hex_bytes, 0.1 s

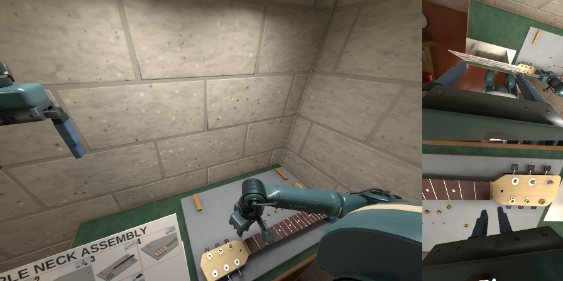R 114 541 257, -2 100 0, -81 -1 -59, 22. L -315 162 198, 0 100 0, 93 0 37, 110. Base. Head -22 32. Camera 650, 0 53 85, 100 0 0

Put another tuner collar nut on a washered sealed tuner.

8377578038008015BECC5800800800800800800000800800800800800
